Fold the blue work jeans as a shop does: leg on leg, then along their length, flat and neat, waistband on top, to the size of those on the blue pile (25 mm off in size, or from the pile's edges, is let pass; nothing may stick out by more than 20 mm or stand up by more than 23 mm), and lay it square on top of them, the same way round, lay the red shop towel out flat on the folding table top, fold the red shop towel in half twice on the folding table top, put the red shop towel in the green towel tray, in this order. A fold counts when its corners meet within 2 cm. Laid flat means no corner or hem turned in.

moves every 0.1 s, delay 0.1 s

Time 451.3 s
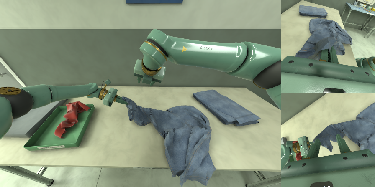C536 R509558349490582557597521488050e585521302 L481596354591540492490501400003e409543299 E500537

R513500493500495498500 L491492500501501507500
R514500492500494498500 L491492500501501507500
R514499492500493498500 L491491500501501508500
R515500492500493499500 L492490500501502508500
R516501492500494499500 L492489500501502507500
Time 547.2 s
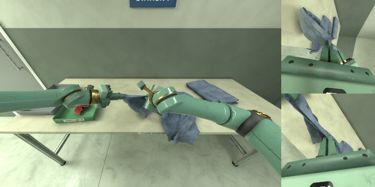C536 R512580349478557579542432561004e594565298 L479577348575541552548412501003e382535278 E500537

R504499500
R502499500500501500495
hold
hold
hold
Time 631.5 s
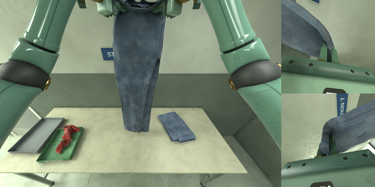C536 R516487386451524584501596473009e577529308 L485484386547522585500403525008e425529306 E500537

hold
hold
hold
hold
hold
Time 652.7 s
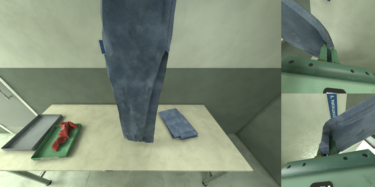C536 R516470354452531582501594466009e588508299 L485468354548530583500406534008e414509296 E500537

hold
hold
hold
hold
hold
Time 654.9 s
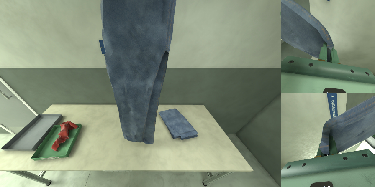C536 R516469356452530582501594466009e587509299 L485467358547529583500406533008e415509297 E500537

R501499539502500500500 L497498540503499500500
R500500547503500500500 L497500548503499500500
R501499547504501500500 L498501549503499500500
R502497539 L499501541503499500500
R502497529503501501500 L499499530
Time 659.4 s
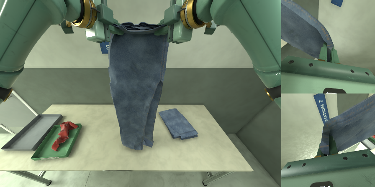C536 R516505353452531582500594465009e600532301 L484503355547529583500406533008e402532297 E500537

hold
hold
hold
hold
hold
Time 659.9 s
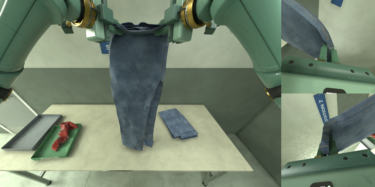C536 R516505353452531582500594465009e600532301 L484503355547529583500406533008e402532298 E500537

R503499512 L499499511
R503499525 L500499524
R503500530500500499500 L499501531
R502499530 L498501532
R502499529 L497500529
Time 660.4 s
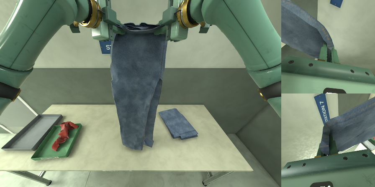C536 R516505365451532581501593464009e596534303 L485503367547530583500406534008e406534300 E500537

R502499527 L497500525
R502499525 L498501522
R503500524 L499501521500499500500
R503500524 L498501522
R502501524 L498502523
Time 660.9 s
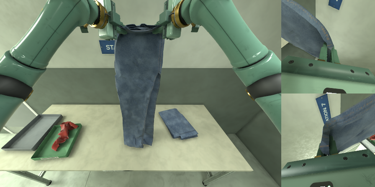C536 R516506380451532581501593464009e590535305 L485504380547530583500406534008e412535303 E500537

R500503521 L497504521
R500507519 L497506519
R501511517 L498510518
R501514517 L499514519
R501517518 L499518518
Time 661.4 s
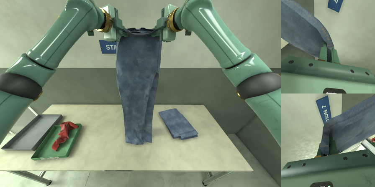C536 R516511391452532582501594465009e586537307 L484509391547530583500406534008e417537305 E500537

R501521519501500500500 L499520517
R502523518 L499523515
R502524516 L500525514
R502526514 L500527513
R501526511 L499525512
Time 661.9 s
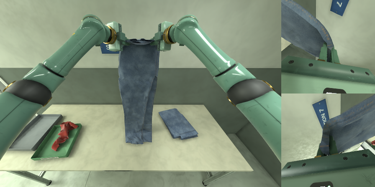C536 R516524401451531582501594465009e583544308 L485522400547530583500406534008e419544306 E500537

R501516506 L499516507
R501505501
R501499498
L499498497
hold
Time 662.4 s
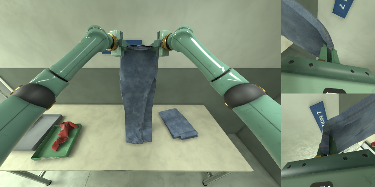C536 R516529403451531582501594465009e582546308 L484527403546530583500406534008e420546306 E500537

hold
hold
hold
hold
hold
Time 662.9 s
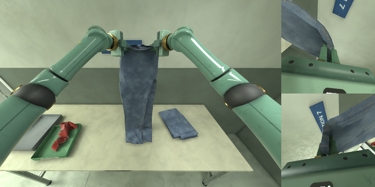C536 R516529403451531582501594465009e582546308 L484527403546530583500406534008e420546306 E500537

hold
hold
hold
hold
hold
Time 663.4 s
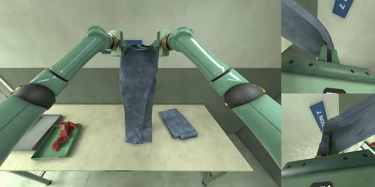C536 R516529403451531582501594465009e582546308 L484527403546530583500406534008e420546306 E500537

hold
hold
hold
hold
hold
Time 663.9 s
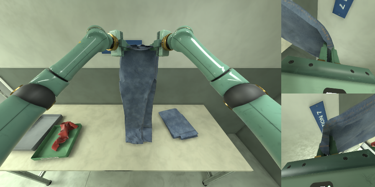C536 R516529403451531582501594465009e582546308 L484527403546530583500406534008e420546306 E500537

hold
hold
hold
hold
hold
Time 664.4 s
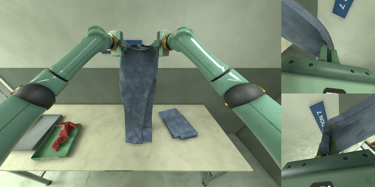C536 R516529403451531582501594465009e582546308 L484527403546530583500406534008e420546306 E500537

R501500497 L499500496
R502507489 L499508489
R503515480 L498516481
R503518475 L498519476
R503518475 L498518474
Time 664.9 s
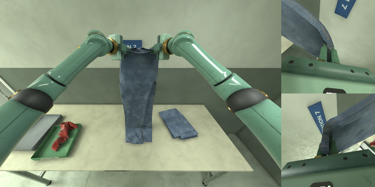C536 R516534396451531582501594465009e588552306 L485533397547530583500406534008e415552303 E500537

R502518477 L498519475
R502519479 L498520477500500500500
R502520479 L498521477
R502519478 L499521477
R501518477 L499520477
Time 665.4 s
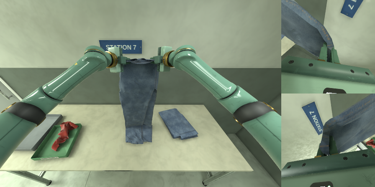C536 R516545385451531582501594465009e595561301 L485544385547530583500406534008e408561298 E500537

R501518477 L499519476
R502519477 L499519476
R502520478 L499519477
R501520478 L499519477
R500519477 L499520477
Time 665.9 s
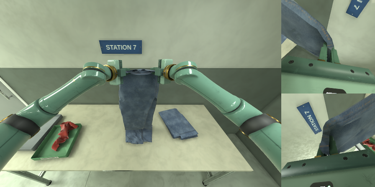C536 R517556374451531582501594465009e600569296 L485554373547530583500406534008e403569293 E500537

R500518477 L499519477
R501518477 L499519477
R501518476 L500519476
R501517476 L500520476
R502518477 L499519477
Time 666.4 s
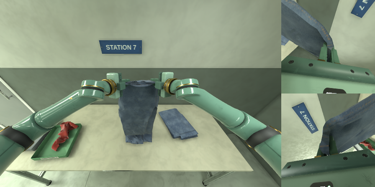C536 R517566362451531582501594465009e604577289 L485564362547530583500406534008e399576286 E500537

R501518478 L499519479
R502519478 L499519479
R502520477 L498519479
R501519477 L498520478
R500517479 L499519478
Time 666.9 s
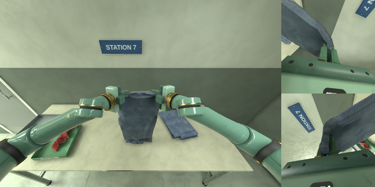C536 R517577351451531582501594465009e607584281 L485575351547530583500406534008e396584278 E500537

R501510486 L499512485
R501503494
L499500499
hold
hold
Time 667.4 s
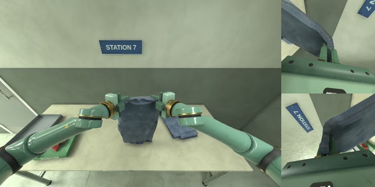C536 R517580348451531582501594465009e608586279 L485578347547530583500406534008e396586275 E500537

hold
hold
hold
hold
hold
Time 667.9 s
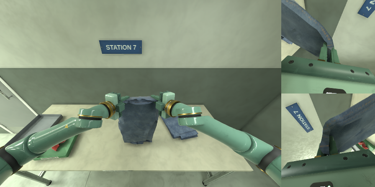C536 R517580348451531582501594465009e608586279 L485578347547530583500406534008e396586276 E500537

hold
hold
hold
hold
hold
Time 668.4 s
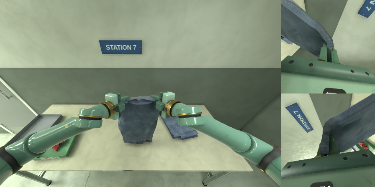C536 R517580348451531582501594465009e608586279 L485578347547530583500406534008e396586276 E500537

hold
hold
hold
hold
hold
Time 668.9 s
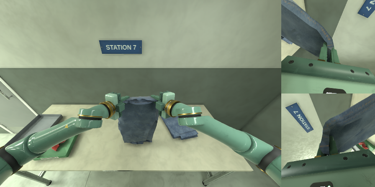C536 R517580348451531582501594465009e608586279 L485578347547530583500406534008e396586276 E500537

hold
hold
hold
hold
hold
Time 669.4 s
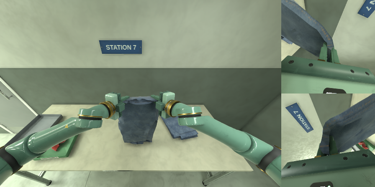C536 R517580348451531582501594465009e608586279 L485578347547530583500406534008e396586276 E500537

hold
hold
Re501500503 Le499501502
hold
Re500504505 Le499504504
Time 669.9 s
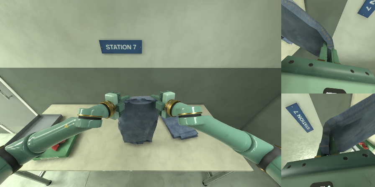C536 R517579348451531582501594465009e608585280 L485577347547530583500406534008e396585276 E500537

R501497499e499505505 Le500505505
Re499507506 Le500507505
Re499505506 Le500506506
Re499507507 L499498499e500506506
R501497499e499507507 Le501507507
